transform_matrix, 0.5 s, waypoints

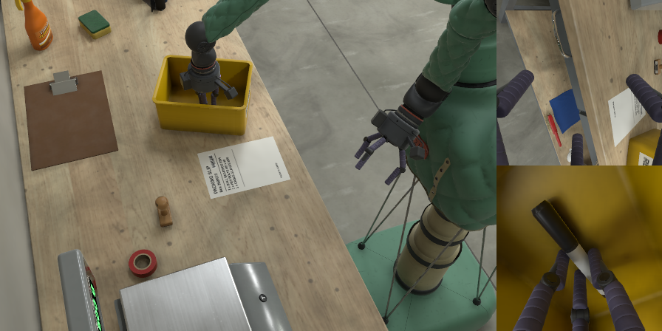R 634 -398 20, 0 0 -100, 45 90 0, 25. L 350 -10 92, 67 24 -70, 66 24 71, 102. Camera 860 617 1149, -19 -56 -81, -95 33 0
right matrix: -0.895 0.446 0.001 0.634 0.446 0.895 -0.004 -0.398 -0.003 -0.003 -1.000 0.020; gripper: 0.025
left matrix: -0.336 0.664 0.668 0.350 0.942 0.236 0.239 -0.010 0.001 0.710 -0.704 0.092; gripper: 0.102

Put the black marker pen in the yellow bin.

right matrix: -0.894 0.448 0.002 0.634 0.448 0.894 -0.005 -0.395 -0.004 -0.004 -1.000 0.019; gripper: 0.046
left matrix: -0.328 0.666 0.670 0.349 0.945 0.229 0.234 -0.010 0.002 0.710 -0.705 0.093; gripper: 0.087
